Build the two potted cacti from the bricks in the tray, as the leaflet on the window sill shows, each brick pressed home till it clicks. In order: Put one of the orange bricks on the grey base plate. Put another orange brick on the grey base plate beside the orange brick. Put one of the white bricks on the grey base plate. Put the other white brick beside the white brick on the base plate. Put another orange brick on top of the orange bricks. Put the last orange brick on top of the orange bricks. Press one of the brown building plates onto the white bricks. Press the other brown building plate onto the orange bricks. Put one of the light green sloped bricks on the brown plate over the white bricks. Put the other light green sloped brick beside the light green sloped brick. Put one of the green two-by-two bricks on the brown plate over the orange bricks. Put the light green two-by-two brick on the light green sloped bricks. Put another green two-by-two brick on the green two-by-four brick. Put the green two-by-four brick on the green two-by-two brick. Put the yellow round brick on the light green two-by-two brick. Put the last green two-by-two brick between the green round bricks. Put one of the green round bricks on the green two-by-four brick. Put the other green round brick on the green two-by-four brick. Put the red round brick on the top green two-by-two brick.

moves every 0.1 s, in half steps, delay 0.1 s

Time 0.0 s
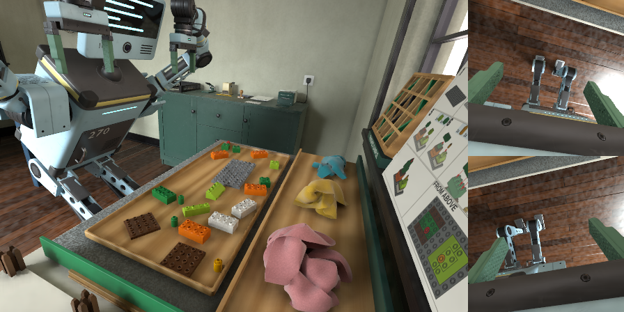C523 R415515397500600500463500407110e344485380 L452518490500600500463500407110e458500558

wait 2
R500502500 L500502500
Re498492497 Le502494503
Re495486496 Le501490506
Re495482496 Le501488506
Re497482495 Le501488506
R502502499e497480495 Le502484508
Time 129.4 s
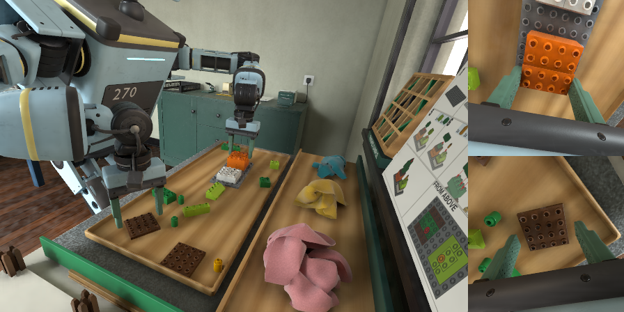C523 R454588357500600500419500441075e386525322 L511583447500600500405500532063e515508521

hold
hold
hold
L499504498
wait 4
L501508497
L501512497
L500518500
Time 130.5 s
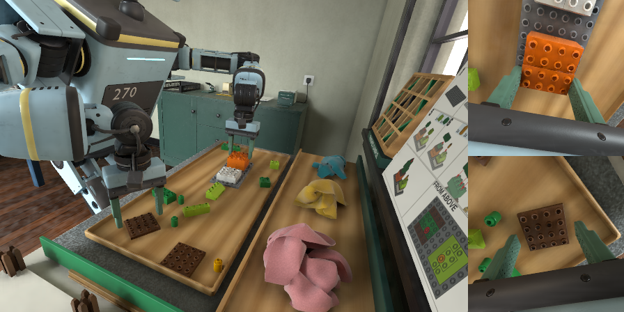C523 R454587357500600500419500441075e386525322 L511584447500600500405500532063e515508521

L500520500
L500520500
L500518500
L500520500
hold
L500522500
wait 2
L502500499
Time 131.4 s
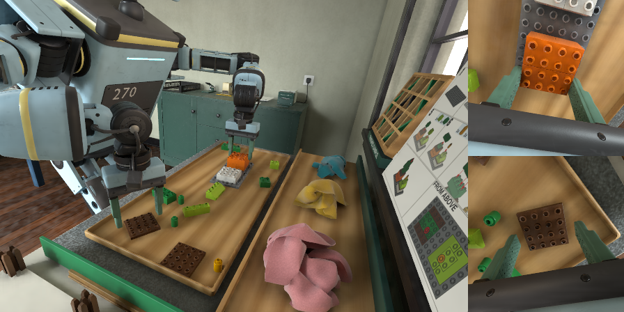C523 R454587357500600500419500441075e386525322 L511584447500600500405500532063e515509521

L499500498
hold
L497500499500500500514
L498500501500500500511
L500500500
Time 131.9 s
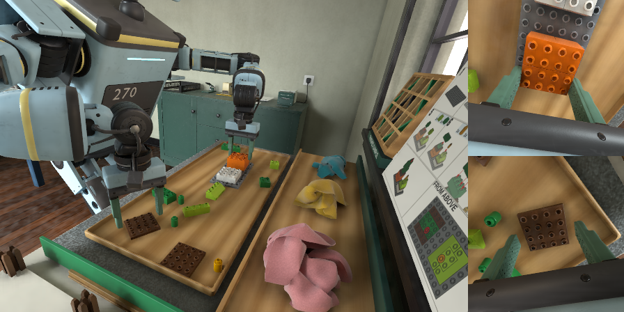C523 R454587357500600500419500441075e386525322 L511584446500600500405500532069e515509521

hold
hold
hold
L500490500
L500480500
L499472503
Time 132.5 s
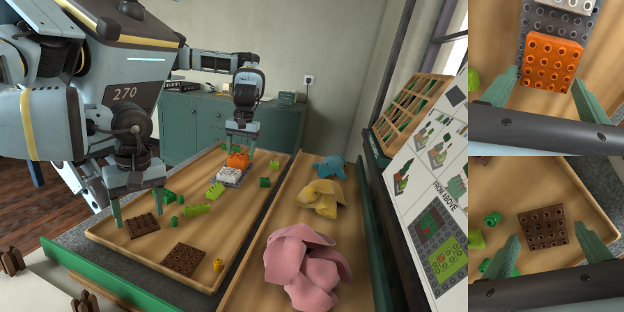C523 R454587357500600500419500441075e386525322 L511583446500600500405500532074e515509521

L500468507500496500500
L500472512500484500500
L500482516500472500470
L498490524500466500500
L498494532500464500500e498490529
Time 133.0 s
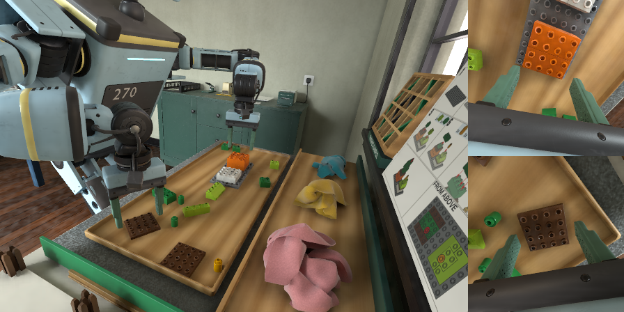C523 R454588357500600500419500441075e386525322 L511576449500600500402500517062e515505524

L497498534500464500500
L497500534500464500500
L497500534500464500500
L498500536501464502500
L496498537501464502500
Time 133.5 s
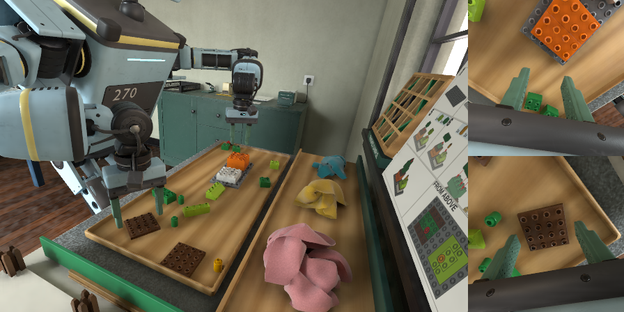C523 R454587357500600500419500441075e386525322 L510576459500600500402500482044e514504533

L495498535500464500500
L495498535500464500500e492494533
L495500535500464500500
L495498535500464500500
L498500536501464502500
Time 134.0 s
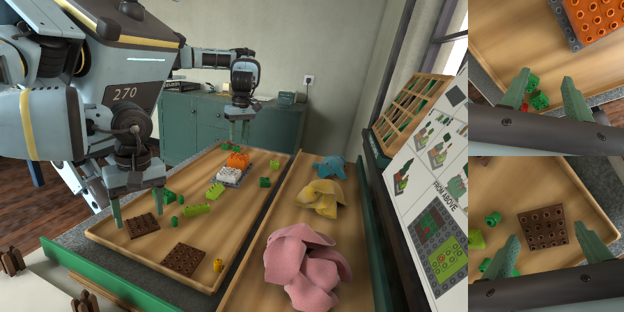C523 R454588357500600500419500441075e386525322 L509575469500600500414500450044e511504543

L498500536501464502500
L495500535500464500500
L495500535500464500500
L495500535500464500500
L494498534500464500500e485494530
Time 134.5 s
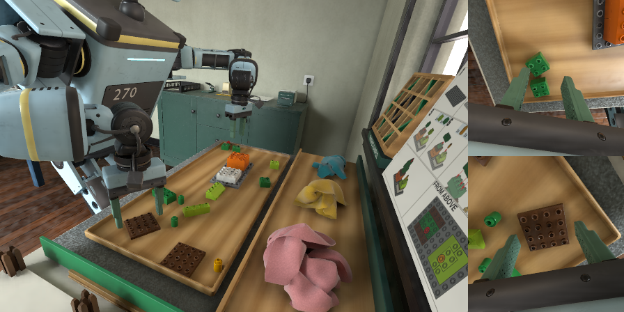C523 R454588357500600500419500441075e386525322 L508575479500600500436500423044e508505553

L494498534500464500500
L494498534500464500500
L494498534501464502500
L497498534500464500500
L498498536500464500500
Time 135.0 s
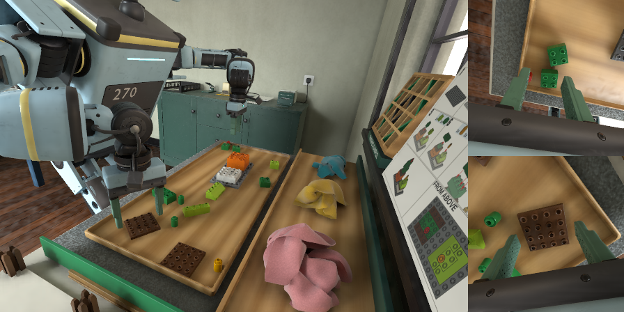C523 R454588357500600500419500441075e386525322 L506574488500600500467500406044e503504563

L498498536500464500500
L500500535500464500500
L499500531501468502500
L496500525501474502500
L497500518502480499500
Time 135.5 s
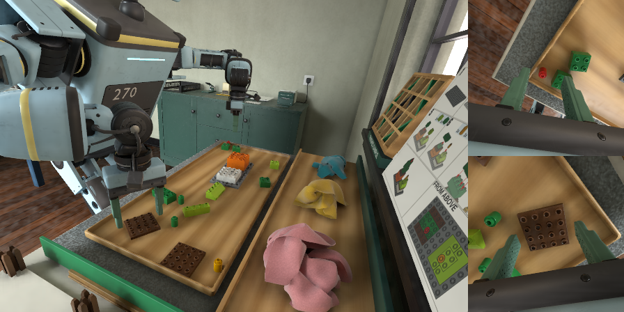C523 R454588357500600500419500441075e386525322 L506574497500600500499500400044e497505572

L498500513502484499500
L500500507500492500500
hold
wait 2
R501502502
R502506503
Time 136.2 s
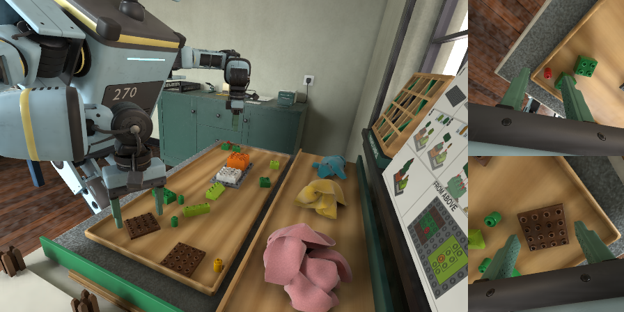C523 R454588357500600500419500441075e386525322 L505574500500600500508500400044e494506575

R502508503
R501510502
R500512500
R500512500
R500510500
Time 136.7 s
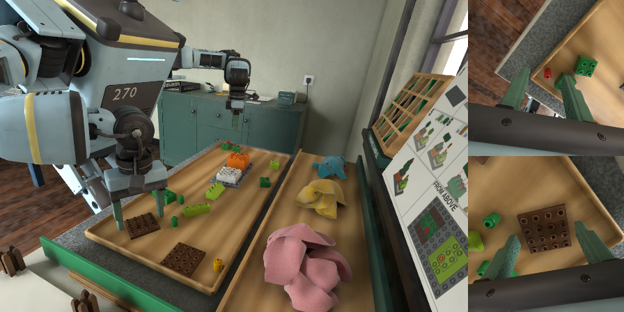C523 R454590358500600500419500441075e386526322 L505574500500600500508500400044e494506575

R501510502
R499510503
R498508501
hold
hold
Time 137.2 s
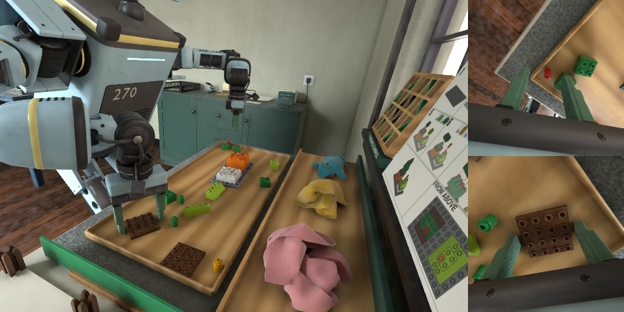C523 R454593358500600500419500441075e386527322 L505574500500600500508500400044e494506575

hold
R502500499500498500460
R502500499500498500460
R500500500500500500460
R500498500500500500490
R500500500500500500490
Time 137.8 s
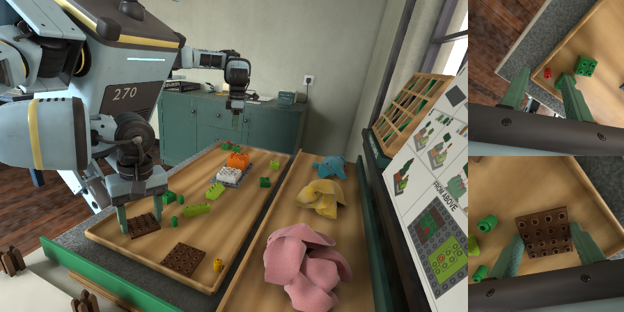C523 R454593358500600500419500441063e386527322 L505574500500600500508500400044e494506575

R500500500500500500490
hold
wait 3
R500492500
R499484498
R499478498
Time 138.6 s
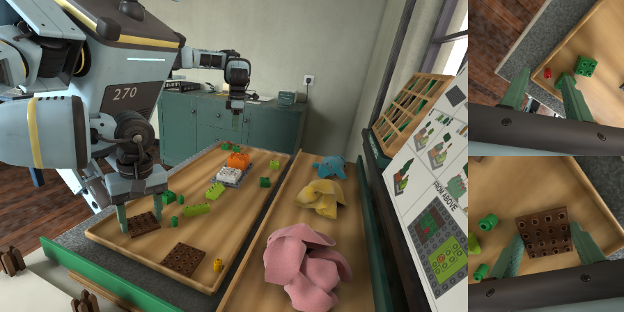C523 R454591358500600500420500441063e386527322 L505574500500600500508500400044e494506575

R499474498
R501472502501496502500
R506472506501492502500
R515474521500488500500
R523480535500486500500
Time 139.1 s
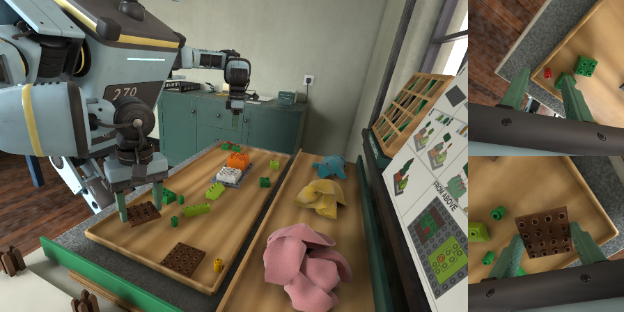C523 R455585358500600500421500438063e387525322 L505574500500600500508500400044e494506575

R536488549500484500500
R544496558500484500500
R547500560500484500500e574520519
R547500560500484500500
R547498560500484500500
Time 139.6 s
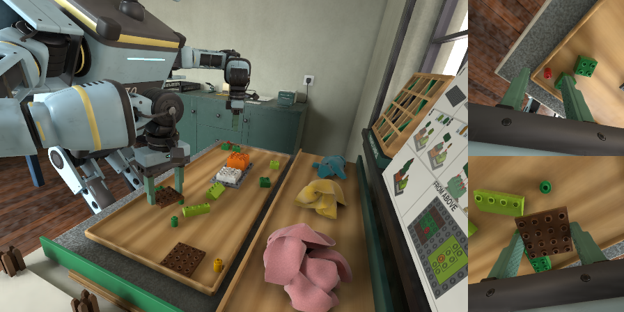C523 R464582371500600500431500427063e403530325 L505574500500600500508500400044e494505575

R546498561500484500500
R545498560501484497500
R544500558501484497500
R546500561500484500500
R547498563500486500500e569502543
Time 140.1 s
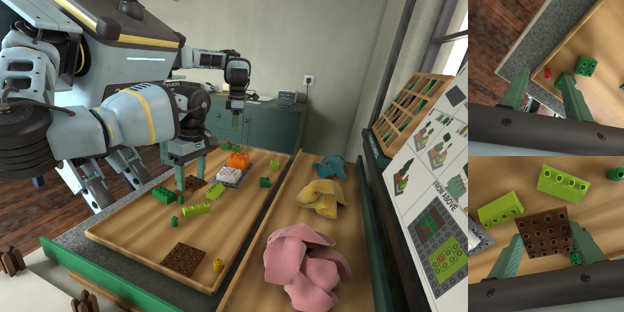C523 R478582390500600500445500417063e422535334 L505574500500600500508500400044e494505575

R548500562500486500500 Le500494500
R551500563500484500500
R553500562501484497500
R552500560502484499500
R552496560500484500500
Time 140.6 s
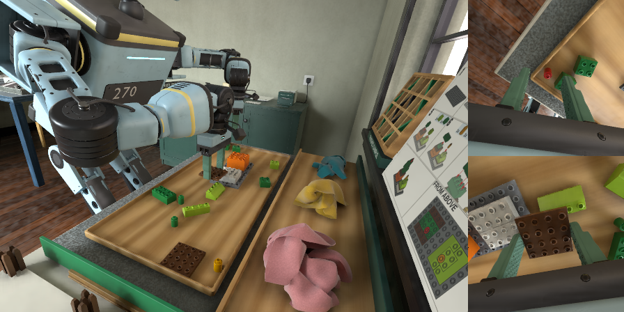C523 R490582406500600500456500410063e440535348 L505574500500600500508500400044e494505574

R548498558499486498500
R538504545499488498500
R526510529500492500500
R513514513 L499500498
R502514503
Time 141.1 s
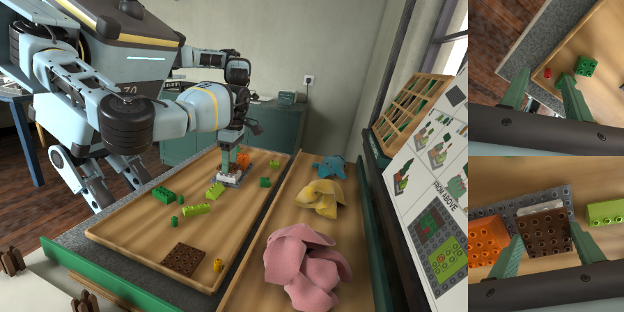C523 R502583419499600500468500405063e451535362 L505574500500600500508500400044e494505575

hold
hold
hold
R499502498
R497504499500498500500
R497506499
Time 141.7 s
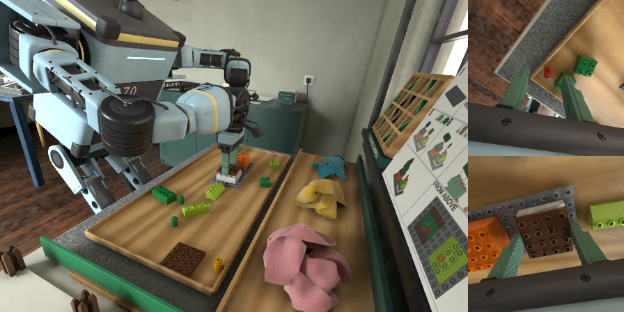C523 R502584419500600500468500405063e451536362 L505574499500600500508500400044e494505574

R500504500
R500504500
R501504502
R500504500
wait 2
R500504500
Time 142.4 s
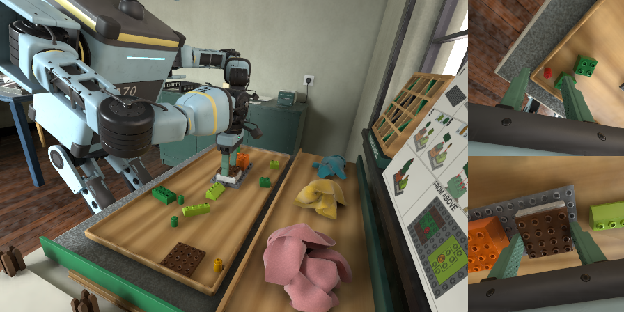C523 R502585419500600500468500405063e450536362 L505574499500600500508500400044e494505574

hold
R501506502
hold
R501506502
hold
hold
R503506501
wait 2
R502506499
R503506498
hold
